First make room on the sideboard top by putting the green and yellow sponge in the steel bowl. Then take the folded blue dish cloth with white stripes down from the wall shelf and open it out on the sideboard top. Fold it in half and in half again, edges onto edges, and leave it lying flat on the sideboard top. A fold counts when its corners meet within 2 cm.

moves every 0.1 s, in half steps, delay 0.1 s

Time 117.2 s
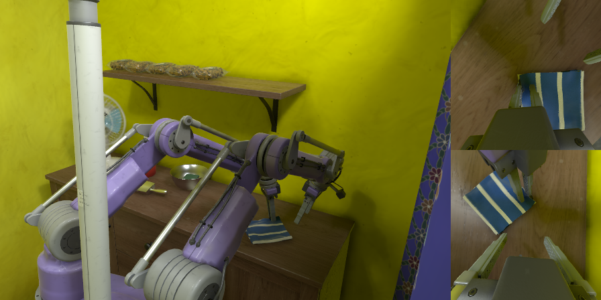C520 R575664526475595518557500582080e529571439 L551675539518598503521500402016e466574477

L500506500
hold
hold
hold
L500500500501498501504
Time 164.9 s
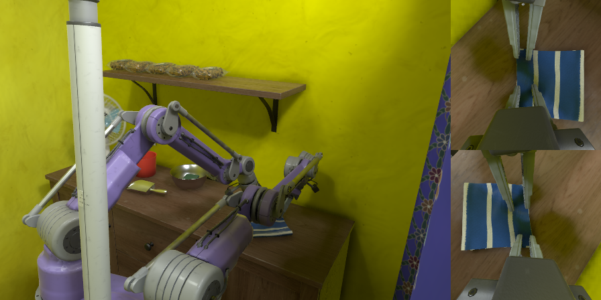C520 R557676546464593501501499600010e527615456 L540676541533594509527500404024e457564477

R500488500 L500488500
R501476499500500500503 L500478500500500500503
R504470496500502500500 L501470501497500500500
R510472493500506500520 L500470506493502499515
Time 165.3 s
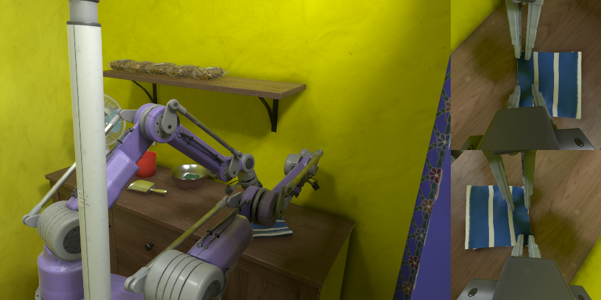C520 R558672546464593501502499600011e528611456 L540672542533594508527499404027e456562476

R524476487500516500500 L501474516486502494500
R537480480500526500522 L502476524476502490513
R542480474499532501500 L502476527470504490500
R544480473500532503520 L502476530470504490512
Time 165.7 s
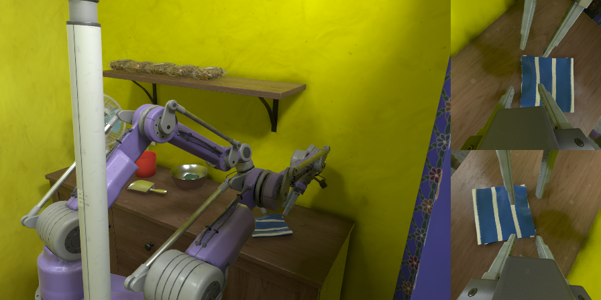C520 R565667542464593507519500598047e530596451 L540666546538592492524482405052e455566482

R545482474501532501500 L502478530470504490500
R541484476500530500500 L500478528472504489500
R525490486500518500500 L500486517482502493500
hold
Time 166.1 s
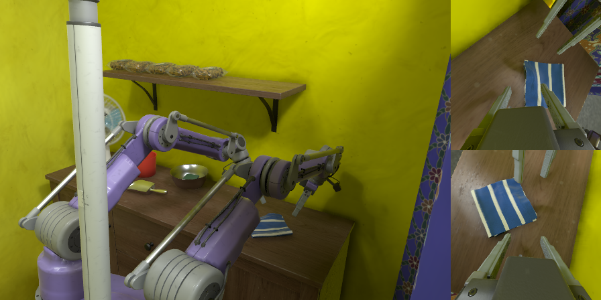C520 R573664537466593515539500592064e532588446 L540662552544586474520463409064e454575490

hold
hold
R500500500 L503508506510514487500
L509516511518528473496
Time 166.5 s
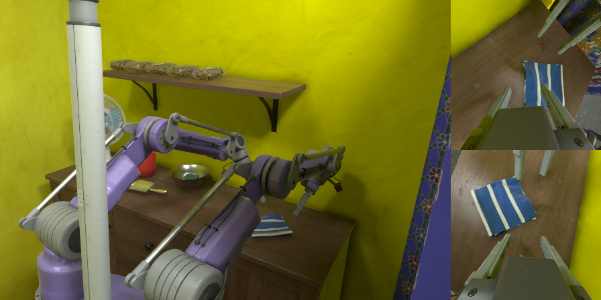C520 R573664537466593515539499592064e532588446 L541662552546585474514464408064e454575490

R500500500 L509520514523534469500
L510520513523534469495
L509518511523532469500
L509518511523532469500
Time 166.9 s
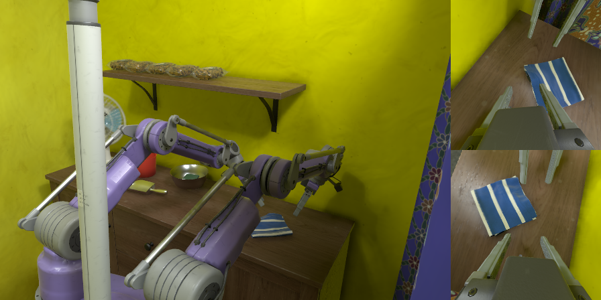C520 R573664537466593515539499592064e532588446 L543667555559577475484481403059e453578493

L509518511523534469500
L509518511520532472500
L504510507511518483500
L501504501506506494497
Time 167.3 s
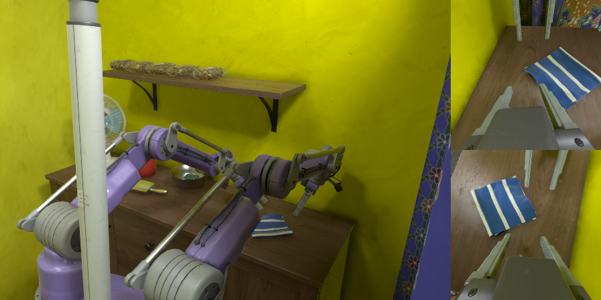C520 R573664537466593515539500592064e532588446 L544670557567568471462499408059e452585496

L501500499501500499500
hold
hold
hold
R480500500501508501460 L503498497479486510500
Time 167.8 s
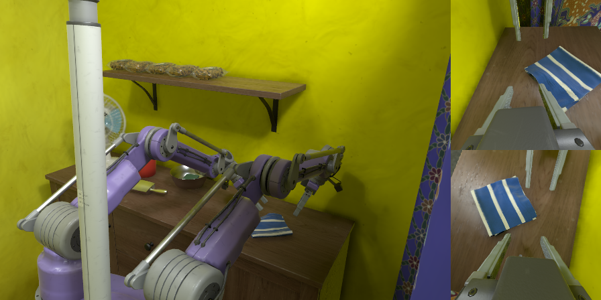C520 R573664537466593515539499592064e532588446 L544670557568568472462500408056e452584496

R460500500503516503460 L506496494458470517500
R453498499503518503460 L506496494452466520497
R453500499500518503462 L504496496452466520500
R453500499500518503500 L507496496451464519500
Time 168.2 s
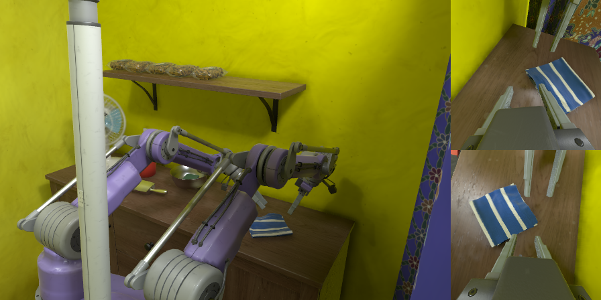C520 R565664537466592520549499587024e528576444 L545669556566567466483469406053e453589498

R453500499503518503500 L507496496451464519500
R453498499503518503500 L507494496452466520500
R456498499500518503500 L507496496452466520497
R456500499500518503500 L507496496451464519500
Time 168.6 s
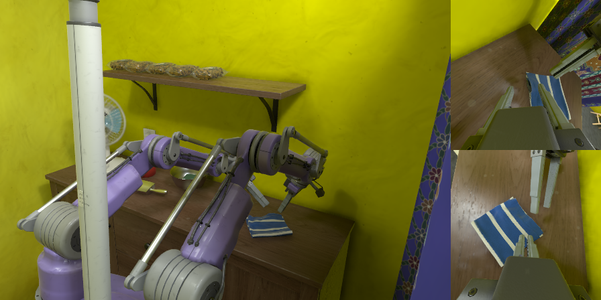C520 R555663537467591526561499580005e522568441 L547668555567563459513436424050e454594499

R455502500503518503500 L508496497449464520500
R455502503503518503500 L508496497451464521500
R456504507503518503500 L507498496455468517500
R446512517503522503500 L510502493468486507500
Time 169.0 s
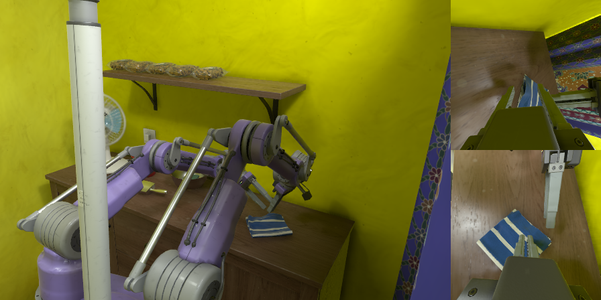C520 R545664537470590532571499570005e517562439 L549667554569557456541418459050e454597500

R439522527501526504500 L516504493480504497500
R442530533501524504500 L517506491489512492500
R453534530503520503500 L514506489494512492500
R472532517501512501500 L511504489497506494500
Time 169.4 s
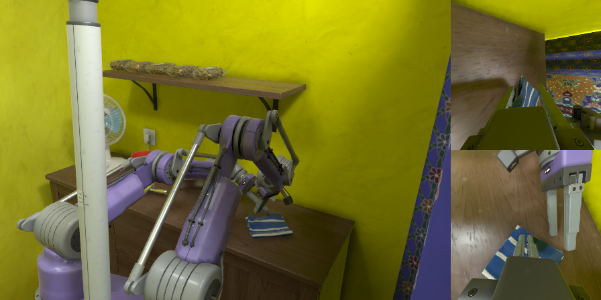C520 R533669543474588539583500556005e512562441 L552668552569548446539413471050e455611502

R489528506 L508502489
R499526501 L504502490500500500500
R500522503 L503502494
R500512500
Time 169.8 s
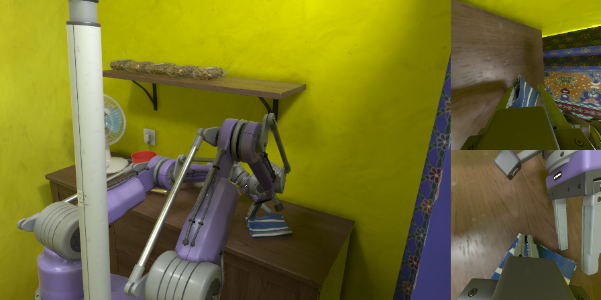C520 R530675544475588540585500553005e512565444 L553669550569547445537412471050e456610501

R500504500500500500497 L500500500
hold
L500500500
R500504500500500500507
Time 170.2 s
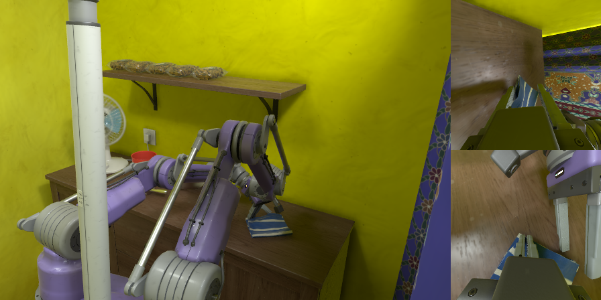C520 R530676544475588540585500553000e512565444 L553669550569547445537412471050e456610501

hold
hold
hold
R501504501
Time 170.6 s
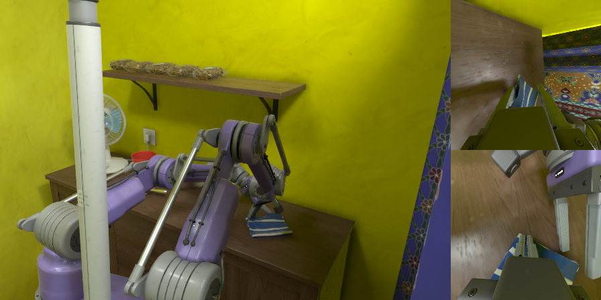C520 R530676544475588540585500553004e512565444 L553669550569547445537412471050e456610501

L501500499
L503502494
L503502489
L503502486
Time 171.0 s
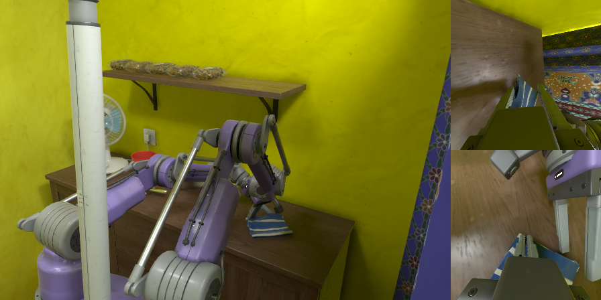C520 R530676544475588540585500553004e512565444 L553669548569547445537412471050e456608501

L504500484
L507500487
L510500490
L513500493
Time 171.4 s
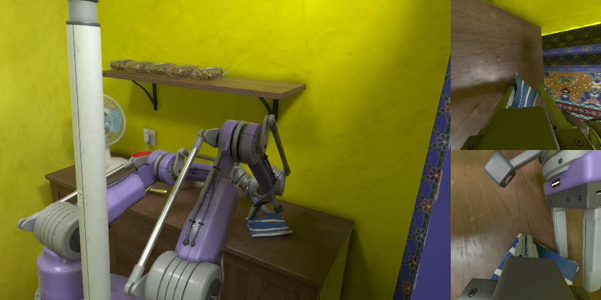C520 R530676544475588540585500553004e512565444 L555669546569547445537412471050e457605500

L514500494
L511504497
L507506499
hold
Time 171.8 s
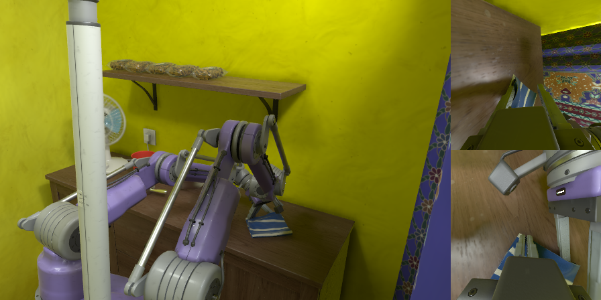C520 R530676544475588540585500553004e512565444 L557669545569547445537412471049e458606499

hold
hold
L506504503
L508504503
L510504504
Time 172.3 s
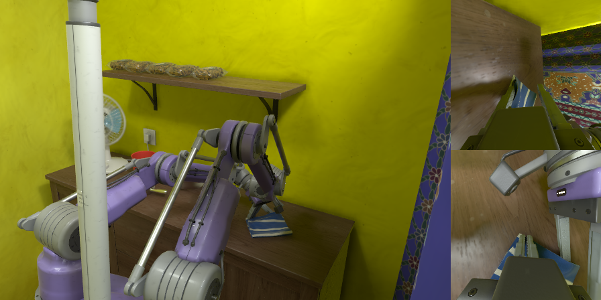C520 R530676544475588540585500553004e512565444 L557669545569547445537412471049e459607499

L510504504
L510504504
L510504504
L510504504
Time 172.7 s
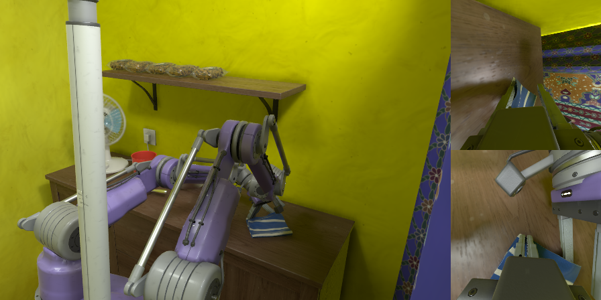C520 R530676544475588540585500553004e512565444 L559669545569547445537412471049e459610499

L510504504
hold
hold
hold
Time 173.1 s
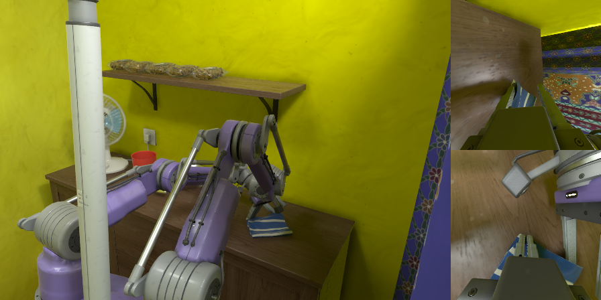C520 R530676544475588540585500553004e512565444 L560669546569547445537412471049e459612499

L503500503
L501496507500498500500
L499496516501496501500
L494498523503494503500
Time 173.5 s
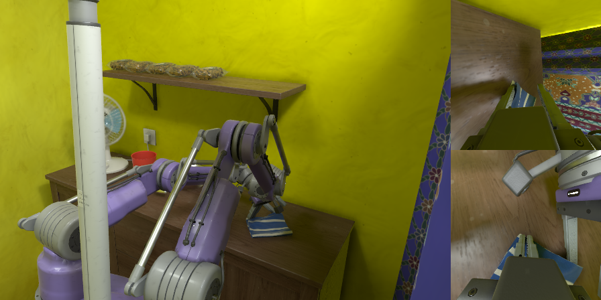C520 R530676544475588540585500553004e512565444 L560669547569548446538412471050e459612499

L490498524504490504500
L485496524504488504500
L473490524504486504500
L468486521503486506500
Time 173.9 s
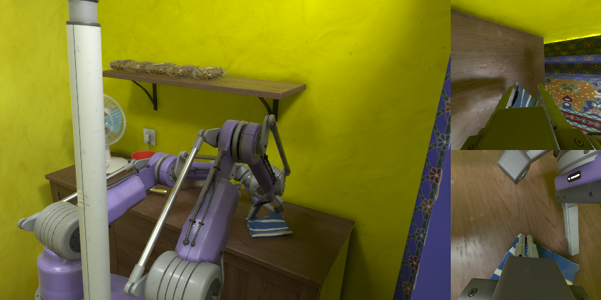C520 R530676544475588540585500553004e512565444 L556667553572552454543414472050e457603500

L479492513
L493498504501498501500
hold
hold
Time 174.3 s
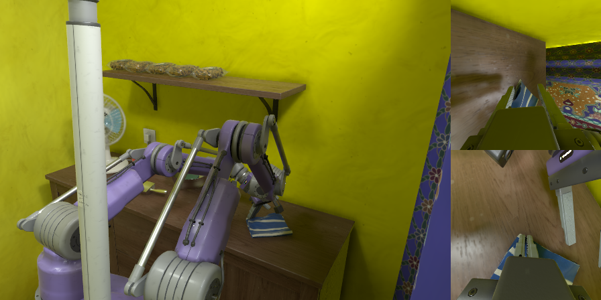C520 R530676544475588540585500553004e512565444 L553666554573553457546415473050e455598500

R501484501 L490492504501498504503
R501462499500500500508 L479484510503494506509
R508448486499500499500 L470478513506492508500
R520446469497502497524 L465478513506494511505
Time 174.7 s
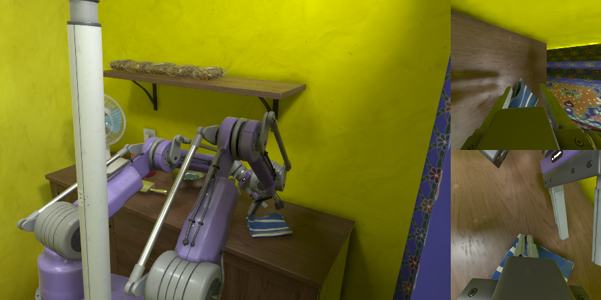C520 R531669543475588540585500553012e511561440 L549663556572557461550418473059e453591499

R534448449496506499500 L462478513506494514500
R544452433496508499520 L459480516506492514505
R546452425496506499500 L459480516507490513500
R546452425494506497518 L458478514509490514505
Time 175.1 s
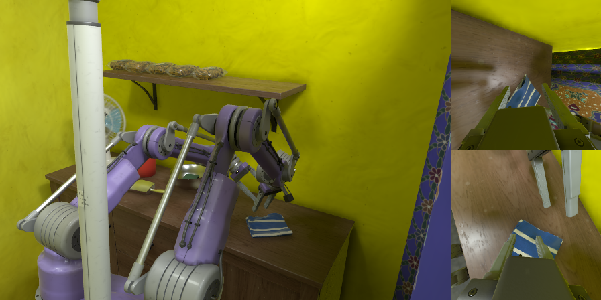C520 R540658530478590538587500549046e511551430 L541659559568566468560425472069e449581496

R551456426494508497500 L456476513507492516500
R556462426494508497511 L458476511506492517503
R561468428493508496500 L458476511507490518500
R565472429493510496510 L453474510507490518503
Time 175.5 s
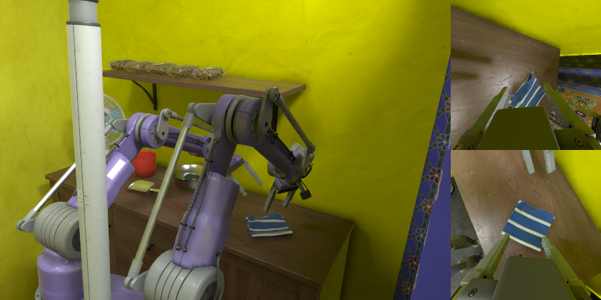C520 R552649514483592535590500544070e510544419 L531653562561576476571435473077e445571492

R565476429492510497500 L452472509507490518500
R561480433492508497500 L456474507506492517500
R538488459496506499500 L475484503504496510500
R513496487 L493496501
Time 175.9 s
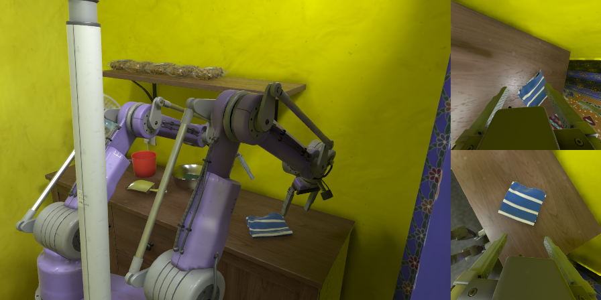C520 R564644501486594532592500538080e511542413 L522648563553583483579444475080e442563488

hold
hold
L517514497516524490500
L535528496532548481500
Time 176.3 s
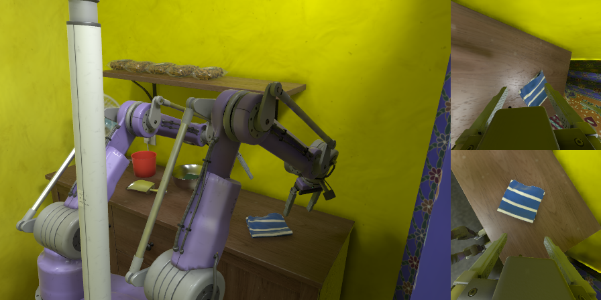C520 R564644501487594532593500538080e511542413 L524649563554582483575443466080e443564488

L541532496540556477500
L540532494538556476496
R500500500 L540532494538558476500
L540532494539558474495
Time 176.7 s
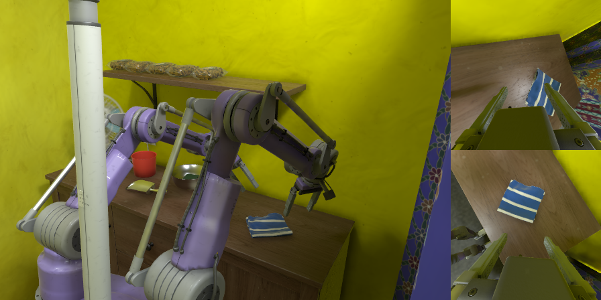C520 R564644501487594532593500538080e510542413 L533656562561577482541449424080e446570491

L540530494539556474500
L538530493540556477500
L538532493540558477500
L538532493538558476500
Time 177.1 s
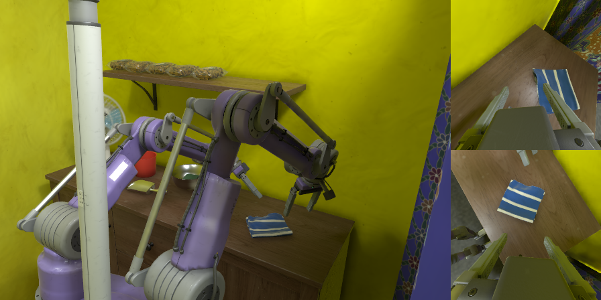C520 R564644501487594532593500538080e510542413 L541663561565572476495472404075e450579495

L538532493538556476500
L535530493537552477500
L521518496523532486500
L504506499508510494497
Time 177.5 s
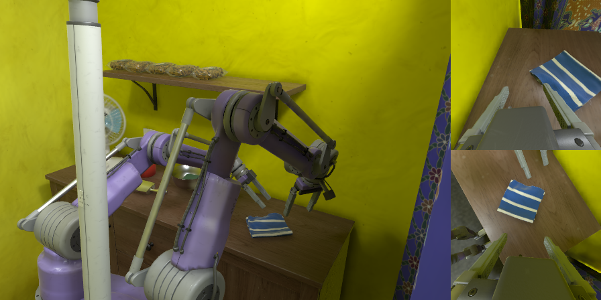C520 R564645501487594532593500538080e510542413 L548669559566568469459499409075e454590498

L499500499
L500500500500500500500
hold
hold
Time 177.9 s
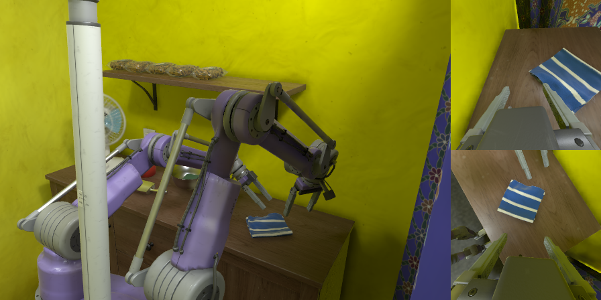C520 R564645501487594532593500538080e511542413 L548669559566568470458500409072e454590498

hold
hold
R497516540499478499460
R495530579500456497460
R495536596500448497460 L500502503
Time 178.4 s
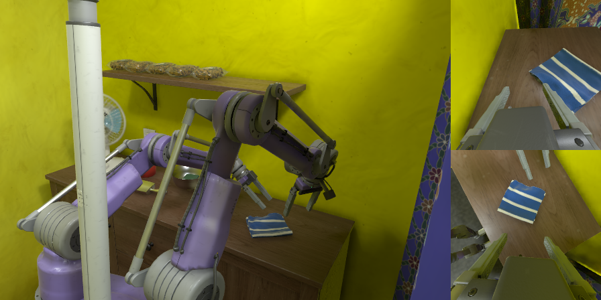C520 R563647506484594530588500548076e515547420 L548669559567568470458500409072e454590498

R495534593499448499460
R495534591499450499460
R495534591500450500466
R493536592501448499500 L501500499
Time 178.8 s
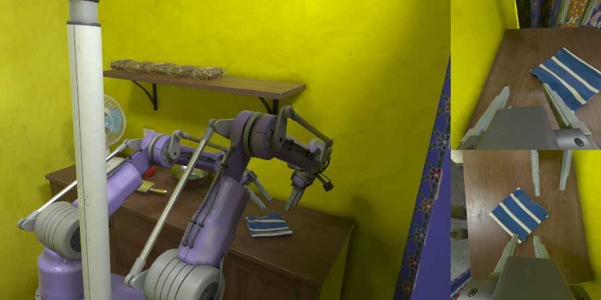C520 R562654527475594521562500578019e522564437 L548669559566568470458500409072e454590498

R493540589500448497500
R486548574500448497500 L500500500
R480554557500448497500
R482554538501458499500
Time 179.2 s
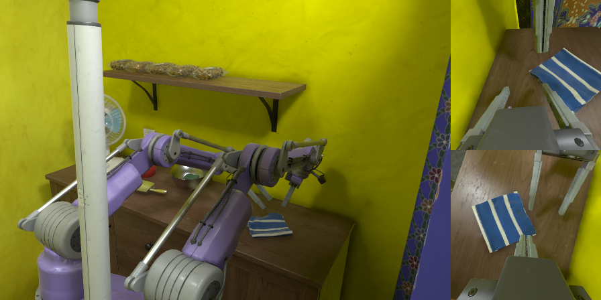C520 R560664545470595509526500596002e526592453 L548669559566568470458500409072e454590498

R486548523500472500500
R493538510500486500500
R497528503
R500520500
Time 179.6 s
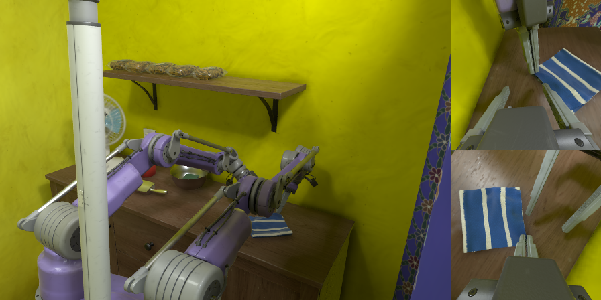C520 R557674549469595503508500600002e526608456 L548669559566568470458500409072e454590498

R501516499
R501510499
R500502500
R500488500
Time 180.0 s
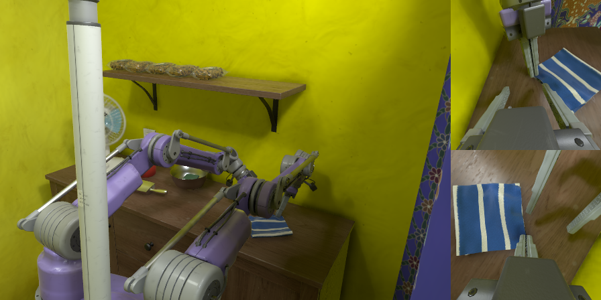C520 R557676549469595503508500600002e526608456 L548669559566568470458500409072e454590498

R501478499500500500510
R508470494500506500500
R518468487500512500532
R535468476500522503500
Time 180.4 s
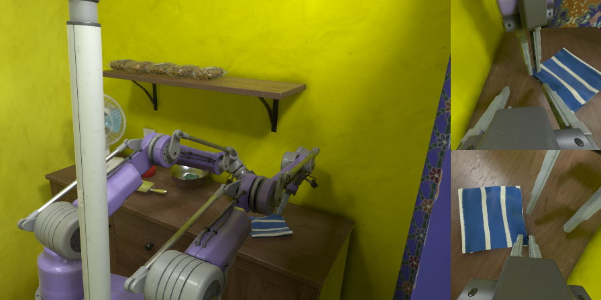C520 R558671548469595504511500599019e526601455 L548669559566568470458500409072e454590498

R551468466501530504538
R556468463501534504500
R552470464501532504500
R532482479500520503500
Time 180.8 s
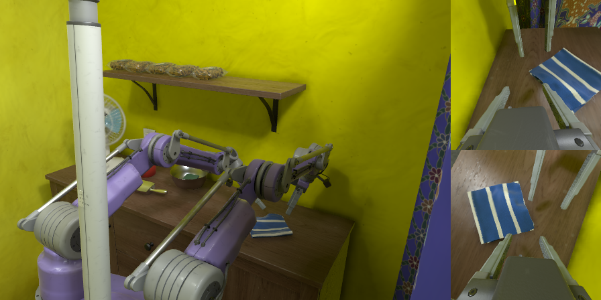C520 R569664541468594512533500594064e531589448 L548669559567568470458500409072e454590498

hold
hold
hold
R511488489500506500504 L484484499494484514503
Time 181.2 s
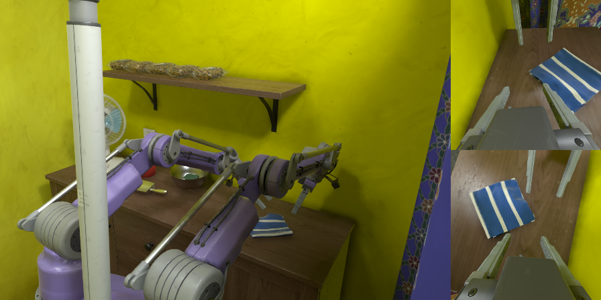C520 R572663539468594514539500592064e531588447 L548669559566568470458500409072e454590498

R523476477500514500508 L467466496489468526504
R528470472501518499500 L462458493487462530500
R528472472500518500511 L463462492486462531500
R528474474500518500500 L463462494486462531500
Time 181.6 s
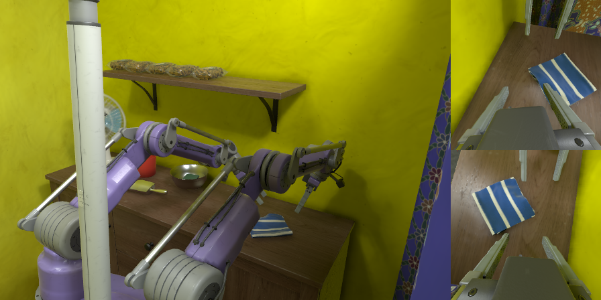C520 R576658534470594517548499588076e532580443 L542662558559578478481487403076e451575491

R527474476500516500504 L463462494486464531504
R527474473500516500500 L462460493486464531500
R525476474500516500500 L465464493489466528500
R515484484500510500500 L477478497493478518500
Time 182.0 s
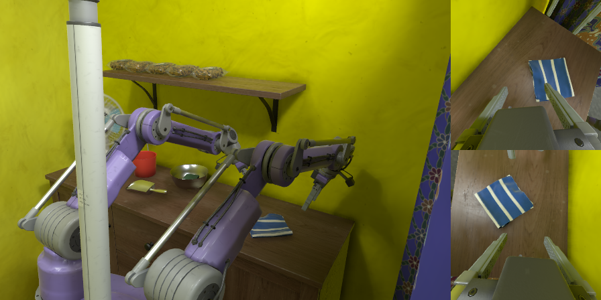C520 R582652529472594521559500581080e533574438 L533653557545588484514475404080e449566486

hold
hold
L500500500
R496502501500500500484 L501502499496498499494
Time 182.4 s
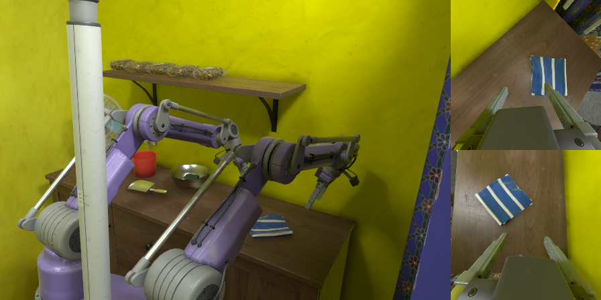C520 R584651528473594522561500579080e533574438 L531652557541590485521474406080e449565485

R466510509501508501500 L513510496479490496500
R435520517504516504468 L525520497463484492487
R419524519504518504500 L530524498453480490500
R419524519504518504470 L530524496452478492493
